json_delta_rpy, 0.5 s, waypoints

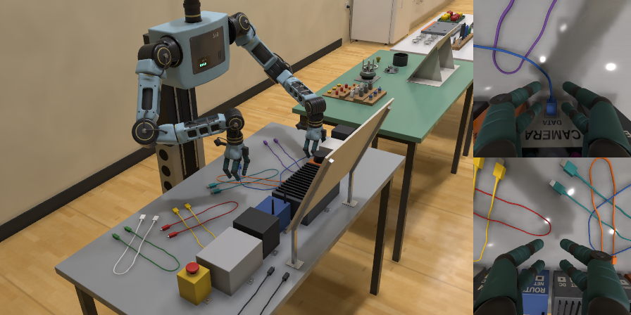R 364 -178 133, -1 0 -100, -8 100 0, 23, tips 19 -20 131, 19 19 131, -19 19 131, -19 -20 131. L 466 233 53, 2 1 -100, 1 100 1, 30, tips 19 23 131, 19 -23 131, -19 -23 131, -19 23 131. Base. Camera 1320 -1342 1051, -55 67 -49, 79 61 -6

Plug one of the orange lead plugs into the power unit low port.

{"right": {"position": {"x": 60.1, "y": 145.0, "z": -49.9}, "rotation": {"roll": 0.0, "pitch": -0.5, "yaw": 6.0}, "index": {"index_x": 0.0, "index_y": -0.1, "index_z": 0.1}, "middle": {"middle_x": 0.0, "middle_y": -0.1, "middle_z": 0.1}, "ring": {"ring_x": 0.0, "ring_y": 0.1, "ring_z": 0.0}}, "left": {"position": {"x": -77.3, "y": 82.9, "z": 46.8}, "rotation": {"roll": -0.8, "pitch": 1.2, "yaw": 0.6}, "grip": 0.20, "thumb": {"thumb_x": 0.0, "thumb_y": -1.9, "thumb_z": 0.0}, "index": {"index_x": 0.0, "index_y": 2.3, "index_z": -0.2}, "middle": {"middle_x": 0.0, "middle_y": 1.8, "middle_z": -0.1}, "ring": {"ring_x": 0.0, "ring_y": -1.6, "ring_z": -0.3}}}
